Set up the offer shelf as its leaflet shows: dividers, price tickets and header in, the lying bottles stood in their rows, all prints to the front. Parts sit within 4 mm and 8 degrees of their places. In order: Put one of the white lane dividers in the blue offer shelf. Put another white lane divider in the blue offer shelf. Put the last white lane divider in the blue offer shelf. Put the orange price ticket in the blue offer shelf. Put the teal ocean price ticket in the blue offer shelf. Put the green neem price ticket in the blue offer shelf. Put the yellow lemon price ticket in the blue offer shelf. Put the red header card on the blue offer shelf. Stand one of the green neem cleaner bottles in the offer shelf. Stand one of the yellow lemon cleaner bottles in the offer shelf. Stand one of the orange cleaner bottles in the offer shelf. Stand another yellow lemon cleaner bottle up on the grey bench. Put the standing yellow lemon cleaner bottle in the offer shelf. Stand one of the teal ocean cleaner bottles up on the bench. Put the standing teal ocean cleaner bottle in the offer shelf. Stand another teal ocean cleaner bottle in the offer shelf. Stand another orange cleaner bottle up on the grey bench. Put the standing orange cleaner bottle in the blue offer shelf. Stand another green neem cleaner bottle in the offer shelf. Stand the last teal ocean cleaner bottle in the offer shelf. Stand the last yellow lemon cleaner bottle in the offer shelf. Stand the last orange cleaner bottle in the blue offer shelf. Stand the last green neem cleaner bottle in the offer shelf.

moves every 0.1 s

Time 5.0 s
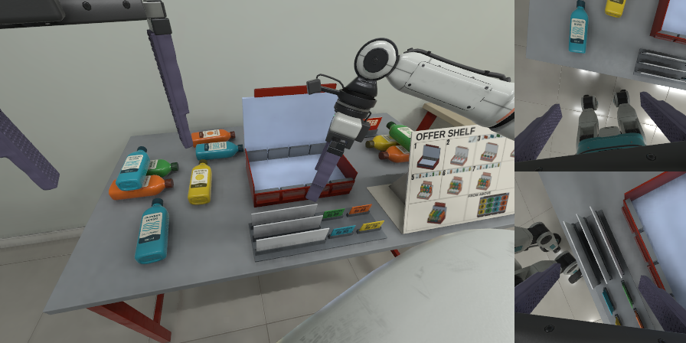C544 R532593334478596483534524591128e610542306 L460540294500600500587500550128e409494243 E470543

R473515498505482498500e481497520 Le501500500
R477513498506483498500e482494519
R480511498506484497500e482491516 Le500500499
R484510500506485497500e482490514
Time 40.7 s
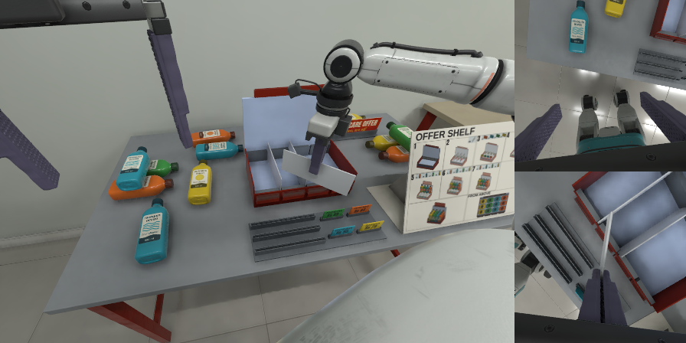C544 R537596351499600498557502582002e602531313 L460540294500600500587500550128e409494243 E470543

R513501527500517500500
R513500528501517500500
R513500528501518499500
R513500527500518500500
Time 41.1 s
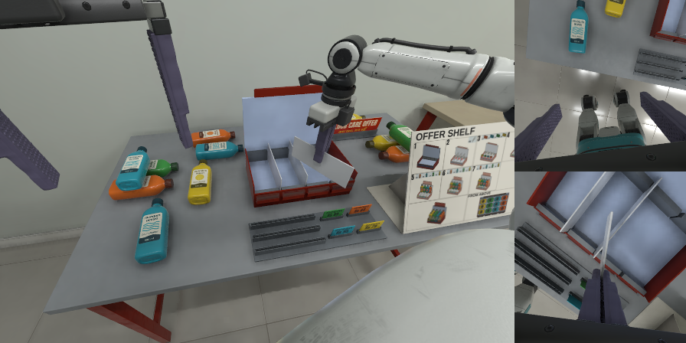C544 R543597363498600498577502563002e601531314 L460540294500600500587500550128e409494243 E470543

R513499527500518500500
R513499528501518500500
R513500528501518500500
R512500528501517500500e489495507
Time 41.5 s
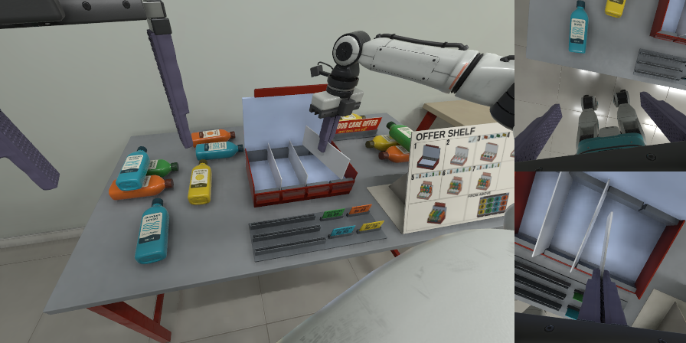C544 R549597375497600499592503540002e598531317 L460540294500600500587500550128e409494243 E470543

R513500528501517499500
R512503527501517499500
R511510523500515500500
R507516518501510500500
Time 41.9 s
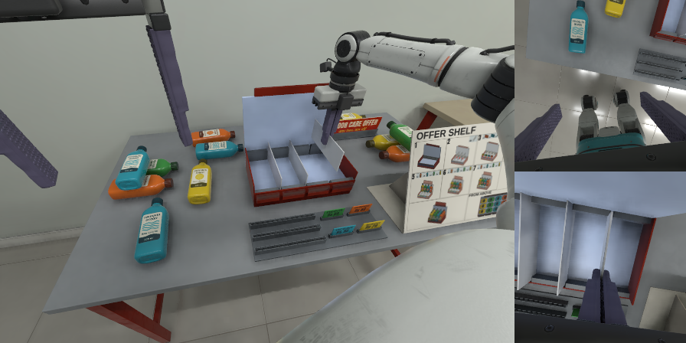C544 R554599385497600499598503518002e592529320 L460539294500600500587500550128e409494243 E470543

R503520510
R500519505
R499514502
R499508501
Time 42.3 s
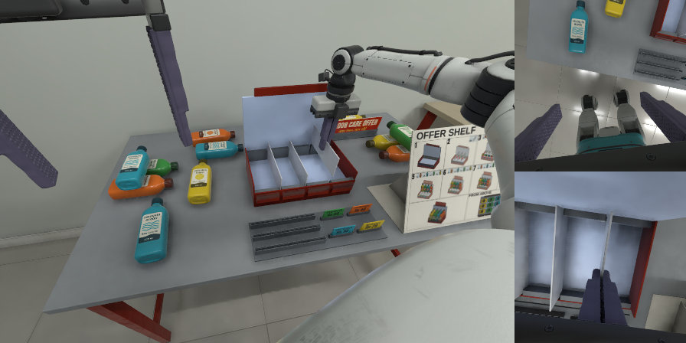C544 R554606387498600500599502516002e590532322 L460539294500600500587500550128e409494243 E470543

hold
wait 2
R501500500
R501502501
R500504501
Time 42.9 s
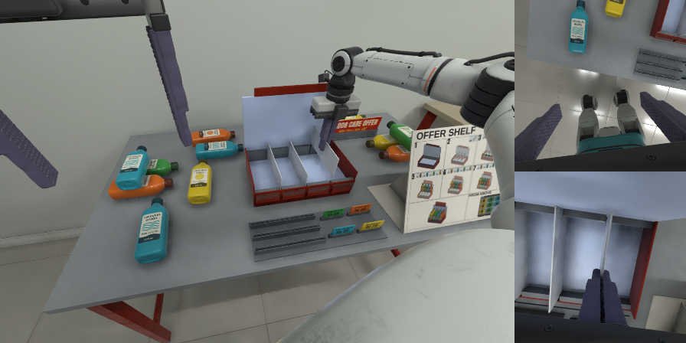C544 R554607388498600500599502516002e590533322 L460539294500600500587500550128e409494243 E470543

R500506501500499500500
R500507501
R500508500
R500509500
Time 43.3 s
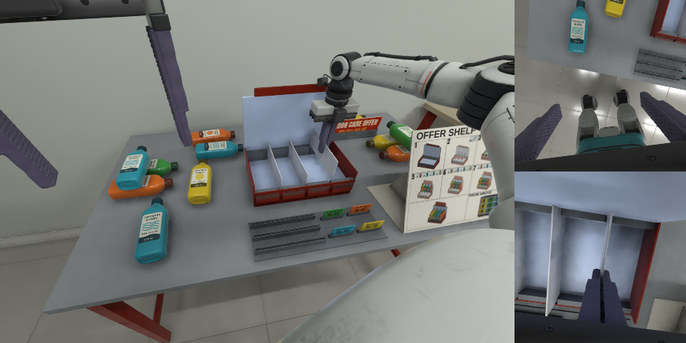C544 R554610388498600500599502517002e589534322 L460539294500600500587500550128e409494243 E470543

R500510500
R500510500
R500509500
R500509500
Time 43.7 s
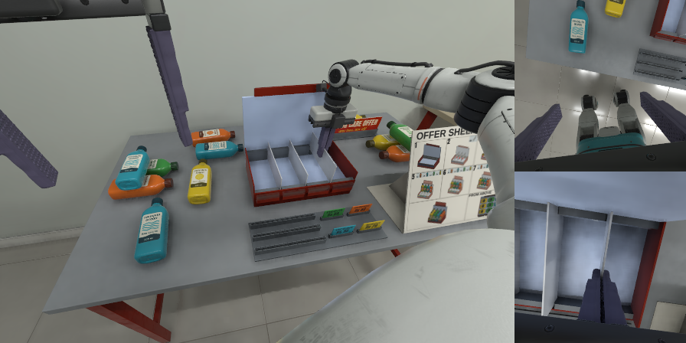C544 R554614388498600500599502517002e589535322 L460539294500600500587500550128e409494243 E470543

R500509500
R500509500
R500509500e497499502
R500508500
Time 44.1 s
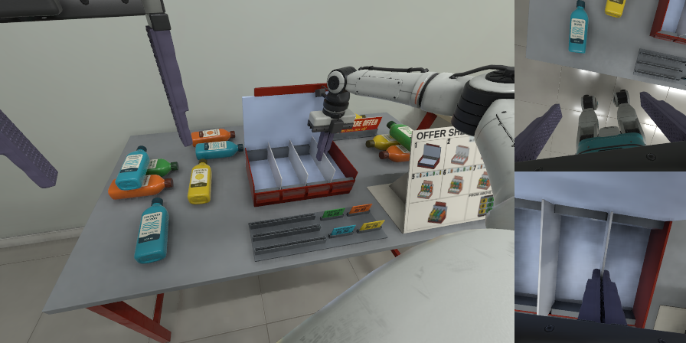C544 R554618388498600500599502517002e589536323 L460539294500600500587500550128e409494243 E470543

R500506500
R500505500
R500503500
R500502500500500500500
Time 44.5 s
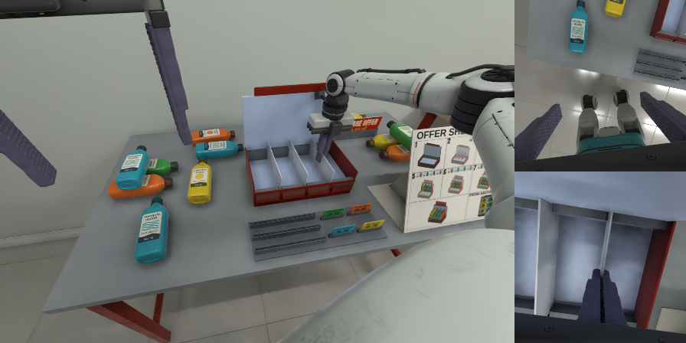C544 R554620388498600500598502517002e588536323 L460539294500600500587500550128e409494243 E470543

R500502500
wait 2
R500501500500500500518
R500500500
hold
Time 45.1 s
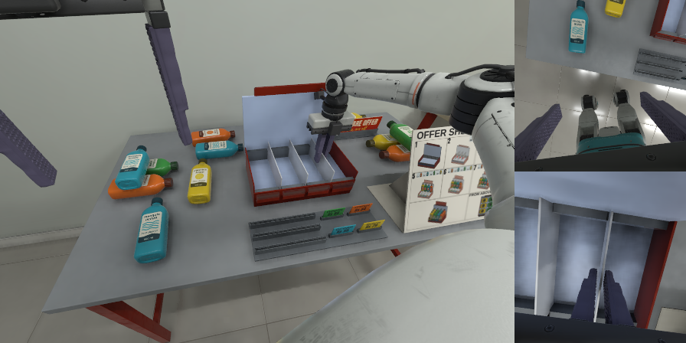C544 R554620388498600499598502517020e588536323 L460539294500600500587500550128e409494243 E470543

hold
hold
R500494500
R500488500
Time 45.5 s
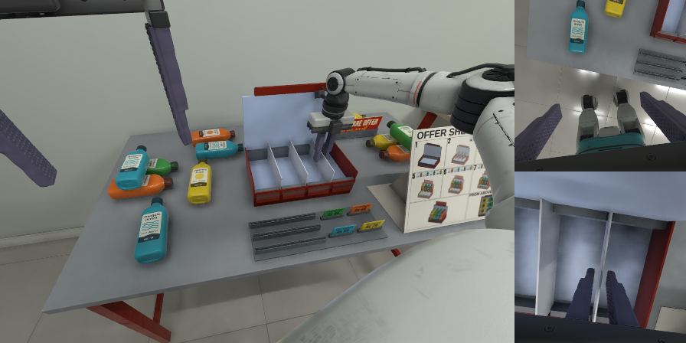C544 R554618388498600499598502517020e588536323 L460539294500600500587500550128e409494243 E470543

R500477500500501500500
R501468499500502500500
R503470495500506500500
R506478489500511500500
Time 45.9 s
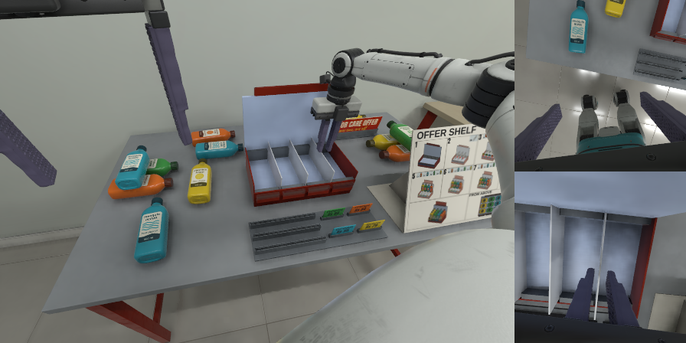C544 R555606387498600500599502510020e590532321 L460539294500600500587500550128e409494243 E470543

R508488485500515500500
R509496483500517500500
R510500482499517500500
R509500482499517500500
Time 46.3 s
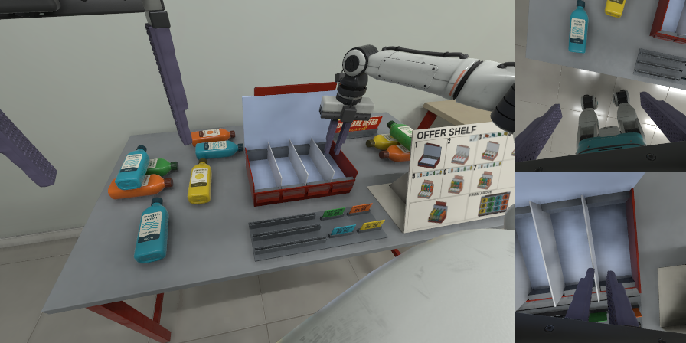C544 R559604379498600501599502485020e598532316 L460539294500600500587500550128e409494243 E470543

R509500482500518500500e516500488
R509500483500518500500
R509501483499518501500
R510501482499517500500
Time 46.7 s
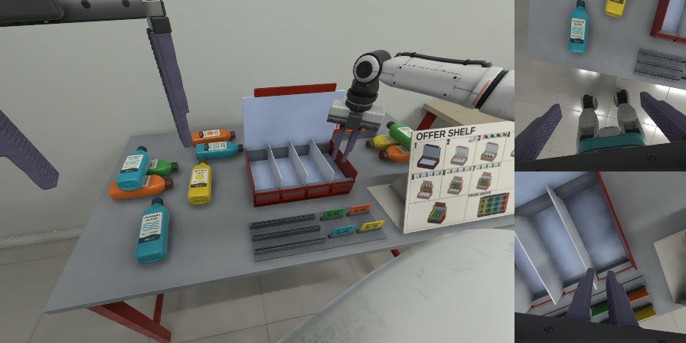C544 R563605371498600501591503459020e605534311 L460540294500600500587500550128e409494243 E470543

R510500482500517500500
R509499482500518500500
R509500482499518500500
R509501483499517500500
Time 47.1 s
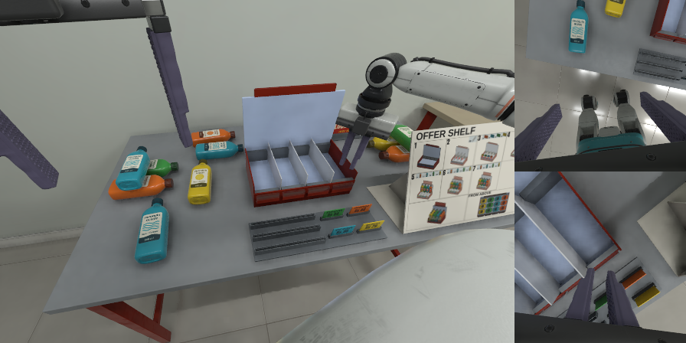C544 R567605364498600502577502436020e612537304 L460540294500600500587500550128e409494243 E470543

R509501483499517500500
R509500482500518500500
R510500482500518500500
R510500482499517500500
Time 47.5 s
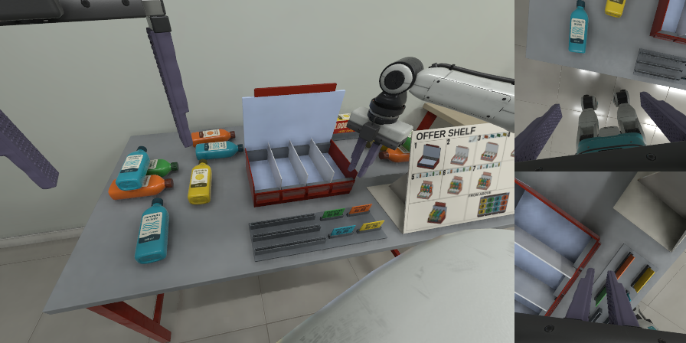C544 R571605356499600502557503418020e617539297 L460540294500600500587500550128e409494243 E470543

R510500483499517501500
R510500483500518500500
R510500482500518500500
R509502482499517500500
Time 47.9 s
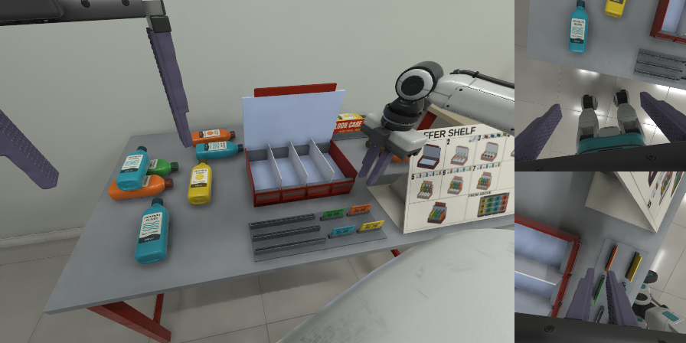C544 R575605348499600503533503406020e621542290 L460540294500600500587500550128e409494243 E470543

R508511484499516500500e507510484
R508521486500514500500
R504532491500509500500
R501539496
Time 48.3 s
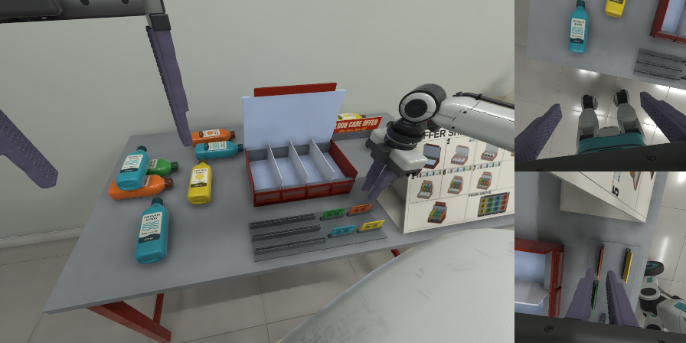C544 R578615343500600502516502401020e624545284 L460539294500600500587500550128e409494243 E470543

R500537499
R500532500
R500525501
R500520501
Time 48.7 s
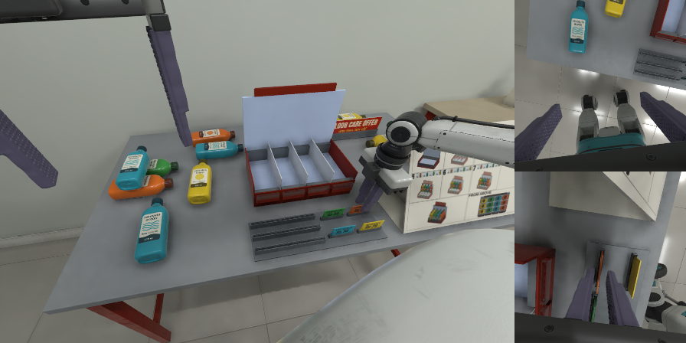C544 R578628343500600502516502401020e623544286 L460539294500600500587500550128e409494243 E470543

R500513500
R500508500
hold
hold
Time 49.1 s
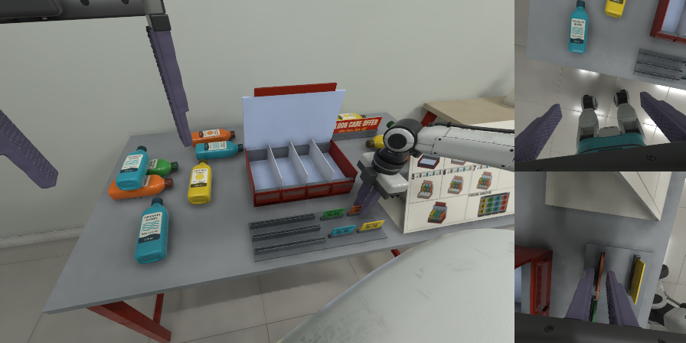C544 R578632343500600502516502401020e623544286 L460539294500600500587500550128e409494243 E470543

hold
R500500500500501500480
hold
hold
hold
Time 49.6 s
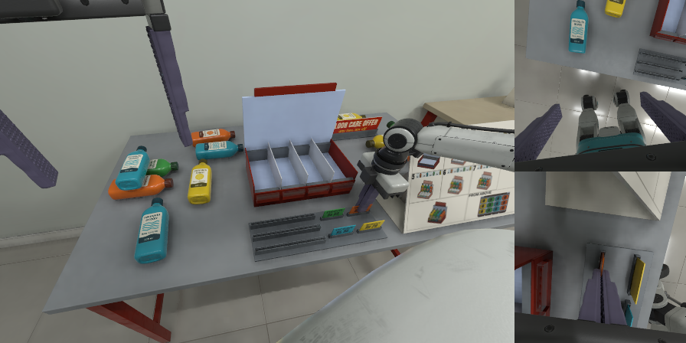C544 R578632343500600502516502401001e623544286 L460539294500600500587500550128e409494243 E470543

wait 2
R500499499
R500496499
R500491499
R500485499
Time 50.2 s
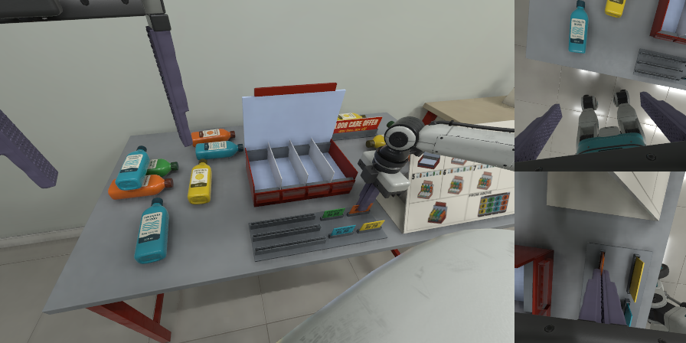C544 R578630343499600503516503401001e623544286 L460539294500600500587500550128e409494243 E470543

R500478499e501505496
R500473501
R498471505
R493471510
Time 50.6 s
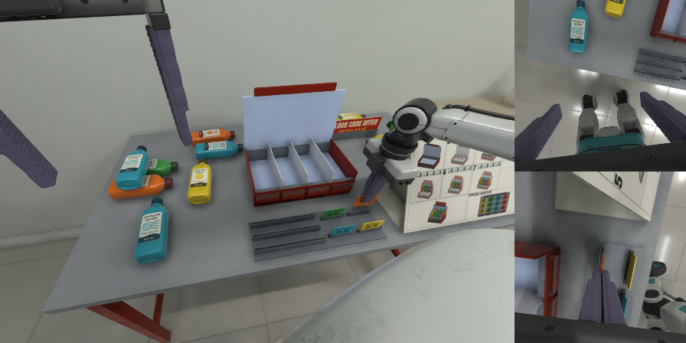C544 R577619344499600503516503401001e624545285 L460539294500600500587500550128e409494243 E470543

R487478518
R483490526
R483499530
R487503531
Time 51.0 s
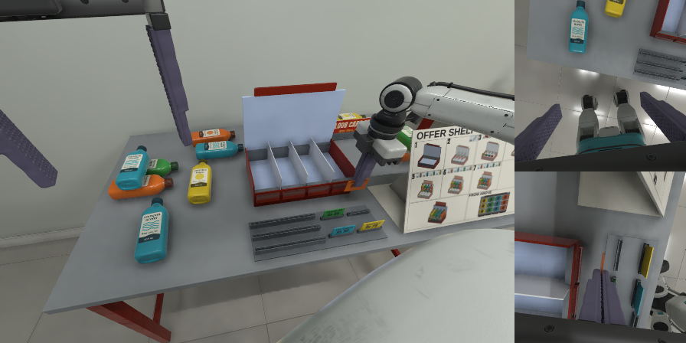C544 R571613354500600502516502401001e618541296 L460539294500600500587500550128e409494243 E470543

R492504526
R496506519
R498507512
R500507505e497496504
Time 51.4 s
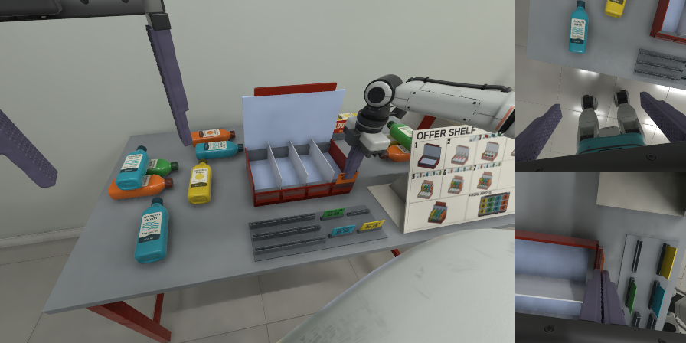C544 R569615363500600502516502401001e613538303 L460539294500600500587500550128e409494243 E470543

R500505501
hold
hold
hold
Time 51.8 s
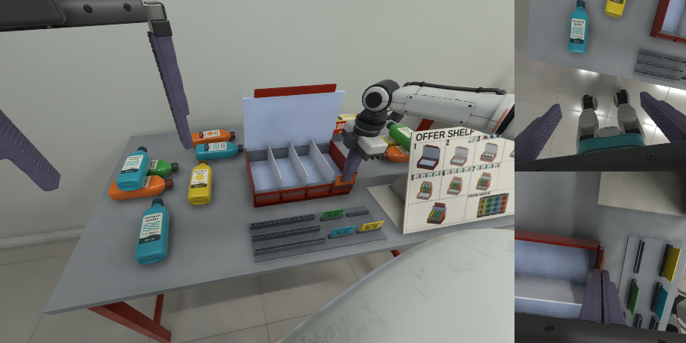C544 R569618363500600502516502401001e613539303 L460540294500600500587500550128e409494243 E470543

hold
R500500501500499500500
R500501501
R500503501
R500505501
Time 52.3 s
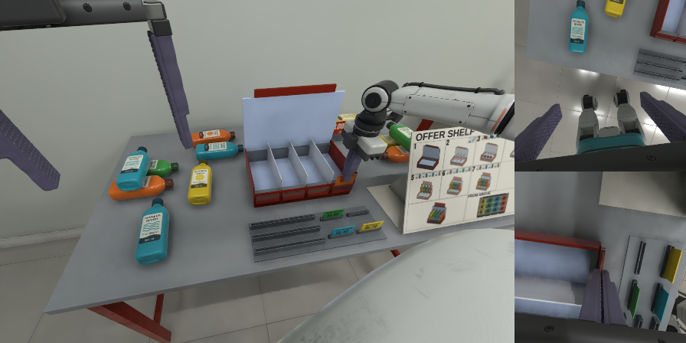C544 R569619363500600502516502401001e612539303 L460540294500600500587500550128e409494243 E470543

R500505500
R500505500
R500506500
R500506500
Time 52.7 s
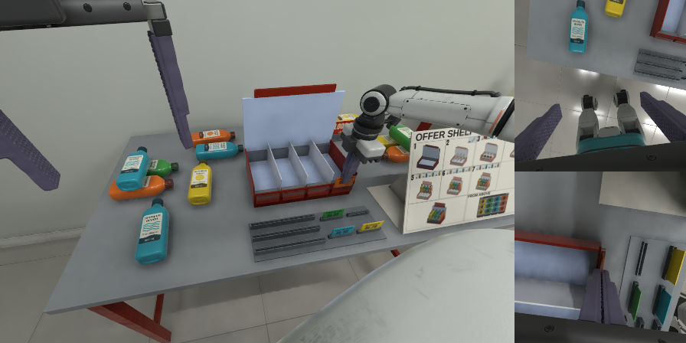C544 R569621363500600502517502401001e612539304 L460540294500600500587500550128e409494243 E470543

R500505500
R500505501
R500504501
hold
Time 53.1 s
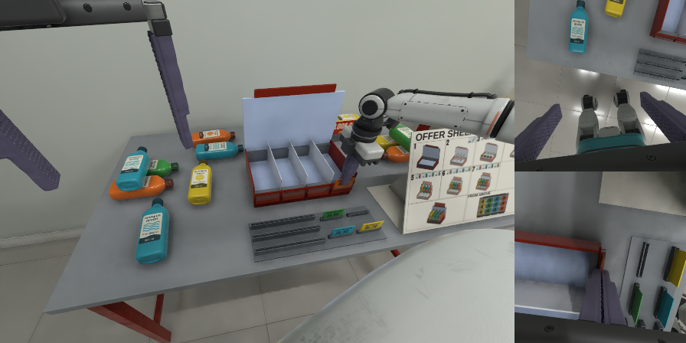C544 R569623364500600502517502401001e612539304 L460540294500600500587500550128e409494243 E470543

hold
hold
R500502500
hold
R499503500
R499504501
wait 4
R500503500
R500501500
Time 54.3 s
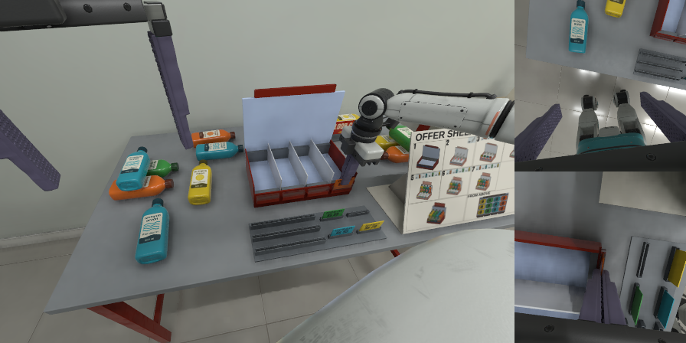C544 R569623364500600502517502401001e612539304 L460540294500600500587500550128e409494243 E470543

R500499500
R499497500
hold
hold
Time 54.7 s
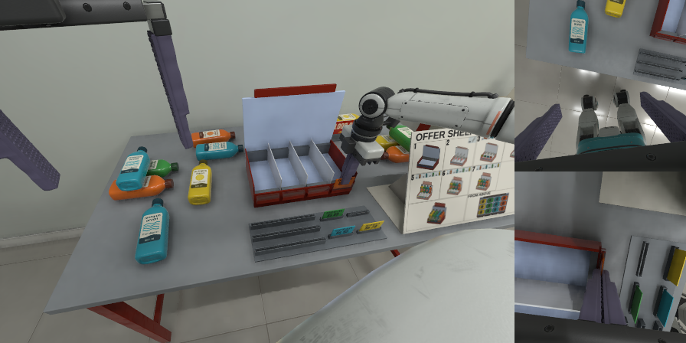C544 R568622363500600502517502401001e612539304 L460540294500600500587500550128e409494243 E470543

hold
R500501501
R500502501500499500515
hold
R500502501500500500500
hold
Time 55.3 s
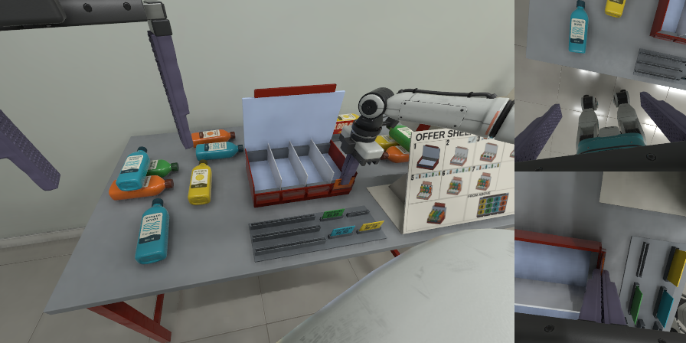C544 R568623364500600502517502401002e611539304 L460540294500600500587500550128e409494243 E470543

hold
hold
hold
hold
